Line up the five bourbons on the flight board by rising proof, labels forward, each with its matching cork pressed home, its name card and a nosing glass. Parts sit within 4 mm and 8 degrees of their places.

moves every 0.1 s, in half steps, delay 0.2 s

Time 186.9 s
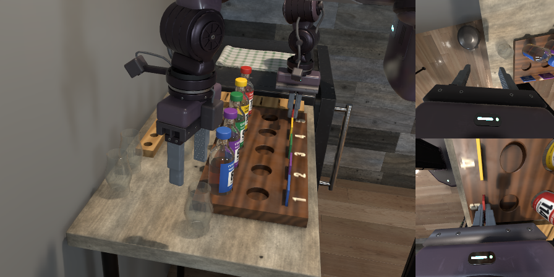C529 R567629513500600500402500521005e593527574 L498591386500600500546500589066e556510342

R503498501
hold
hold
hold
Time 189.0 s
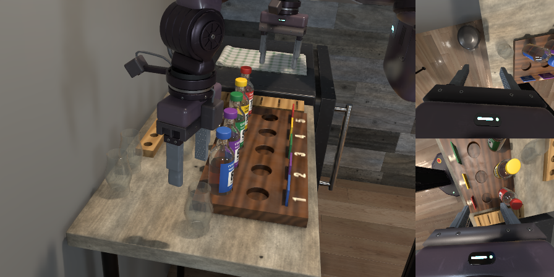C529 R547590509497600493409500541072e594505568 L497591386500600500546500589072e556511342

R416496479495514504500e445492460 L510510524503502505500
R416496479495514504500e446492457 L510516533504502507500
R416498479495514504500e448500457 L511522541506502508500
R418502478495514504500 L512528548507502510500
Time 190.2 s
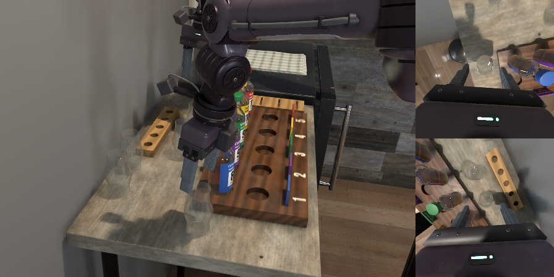C529 R500604495490599487422500563072e566513546 L501612406485599508549500587072e552518342

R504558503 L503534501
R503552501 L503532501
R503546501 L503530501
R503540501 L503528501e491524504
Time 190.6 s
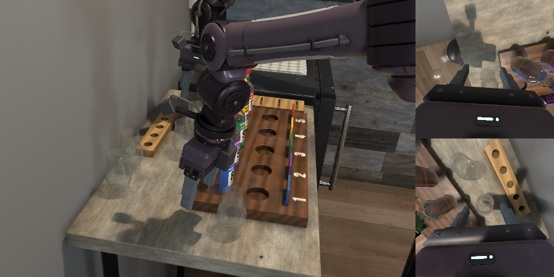C529 R500616496490599487422500563072e564520546 L502619406485598509549500587072e550522343

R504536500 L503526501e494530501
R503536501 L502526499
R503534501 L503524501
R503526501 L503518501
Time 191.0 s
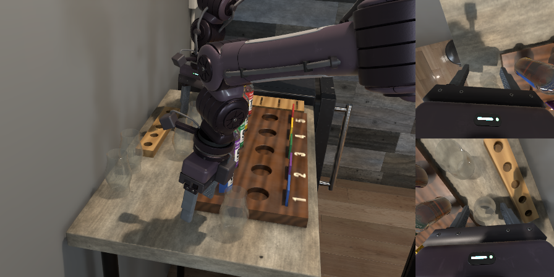C529 R500625495489599487422500563072e562525545 L502626406485598509549500587072e549527343

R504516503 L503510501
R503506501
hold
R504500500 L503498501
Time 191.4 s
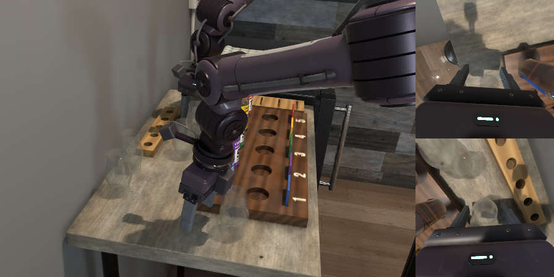C529 R500630495489599487422500563072e562527544 L502630406484598509549500587072e549528344

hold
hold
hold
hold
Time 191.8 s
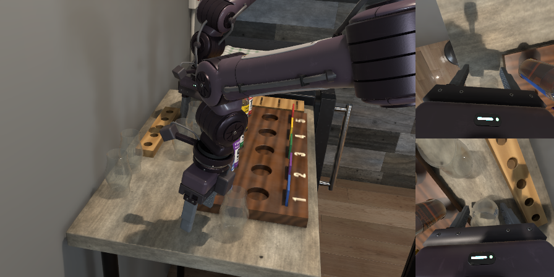C529 R500631495489599487422500563072e562528544 L502630406484598509549500587072e549528344

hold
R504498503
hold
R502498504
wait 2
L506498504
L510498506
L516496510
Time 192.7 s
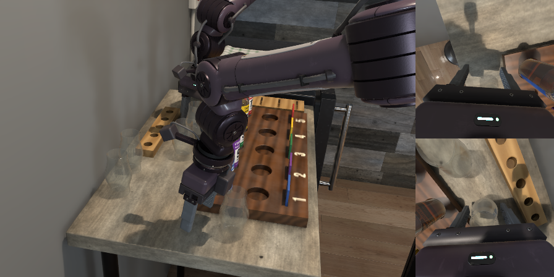C529 R500631496489599487422500563072e562528545 L502630406484598509549500587072e549528344

L523496511
L527496509
L530496507
L531498500
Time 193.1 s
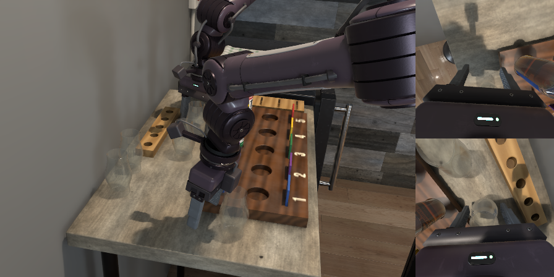C529 R500631496489599487422500563072e562528545 L506630408484598509549500587072e549528343

L531498491497498499500
L533500486
L531500485500500500500
L528500484
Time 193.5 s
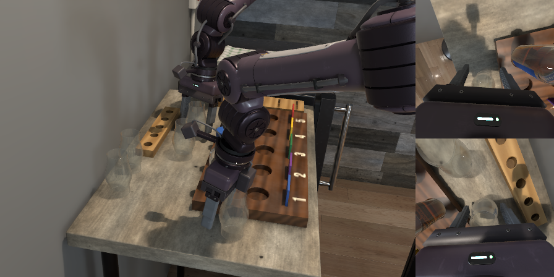C529 R500631496489599487422500563072e562528545 L513629406485599508548501588072e552529341

L523500489
L516498492
L512498497
hold
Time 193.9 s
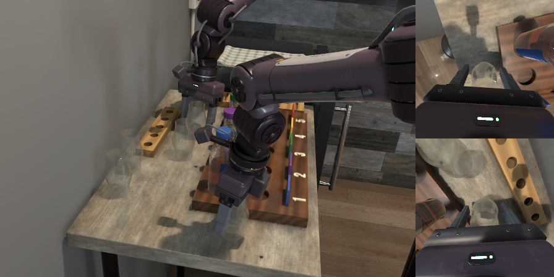C529 R500630496489599487422500563072e562528545 L517630404485598508548500588072e556529337

hold
hold
R503498501500500500497 L503498501500500500497
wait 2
L503498501500500500497
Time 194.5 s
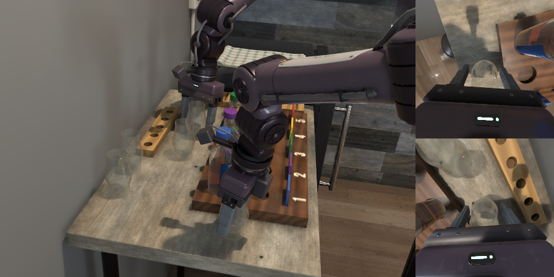C529 R500631496489599487422500563072e562528545 L518630403485599508548500588069e557530337

hold
R503498501500500500497 L503498501500500500497
hold
R503498501500500500497 L501498502500500500497
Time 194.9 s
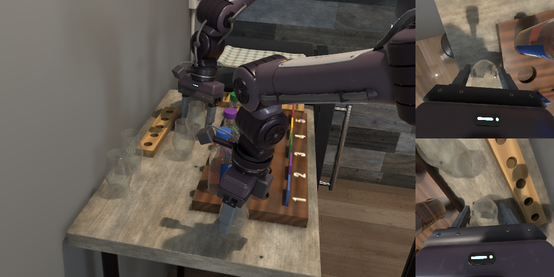C529 R500631496489599487422500563066e562528544 L518630403485599508548500588062e557530336

hold
R503500501500500500497 L503498501499500503497
hold
R504498503498500501497 L503498501500500500497
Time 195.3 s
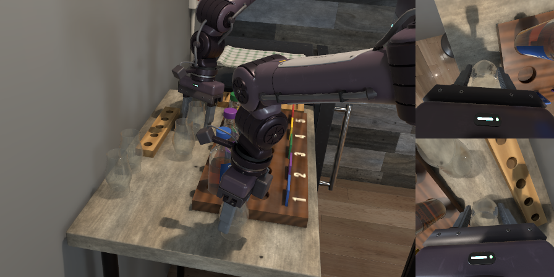C529 R500630496490599487422500563060e561528544 L518630403485599508548500588056e557530336

R504498503
R503498501501500502497 L503498501500500500497
hold
R503500501500500500497
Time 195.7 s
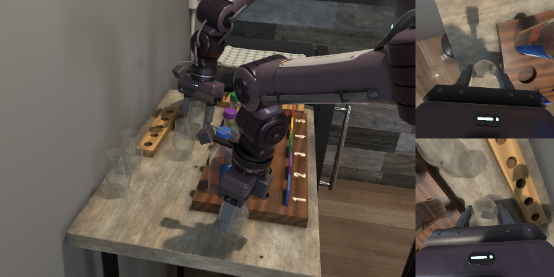C529 R500630496489598486422500563056e562528545 L518630403484598508548500588056e557530336

hold
hold
R503494501
R503484501
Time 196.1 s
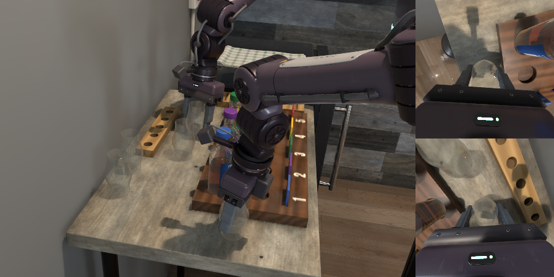C529 R500630496489599487422500563056e562528545 L518630403484598508548500587056e557530336

R501470502
R502458504e503478501
R504448503e504470500
R504446500e504470500 Le492494506
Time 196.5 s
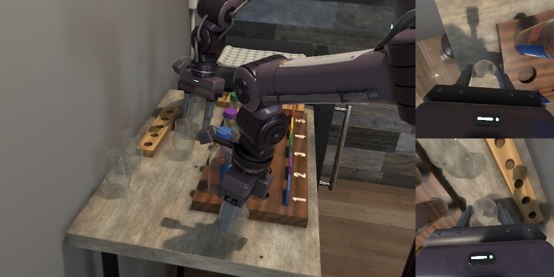C529 R500623496489599487422500563056e563524546 L518630403485598508548500588056e557530336

R502438499e506470499
R502430499e507466501
R504422503e509464500
R501414502e510460497
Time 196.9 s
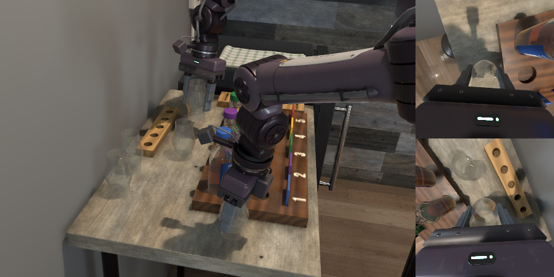C529 R500612496489599487422500563056e565517547 L518630403485598508548500588056e557529336

R504416503e511464495
R505418502500502500500e512464497
R516432506500506500500 L503494501
R528446511500508500500 L503492501
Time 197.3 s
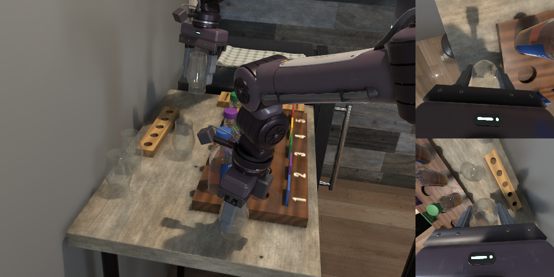C529 R500593496489598487423500564056e568508547 L518630403485598508548500588056e557529336

R540462518500514500500 L503486501
R554474525500520500500 L501478502
R569486527500524500500 L502472499
R578496529499528498500e551492542 L503468501
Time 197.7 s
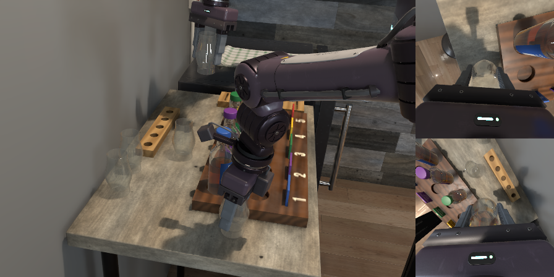C529 R508584499487598488430500572056e575505554 L518627403484598508548500588056e558529336

R583498529499530498500e557484539 L503468501
R584498530500530500500e558496541 L504468503
R584500530500530500500e558506541 L505470506
R585502532499530498500e562498532 L511474513
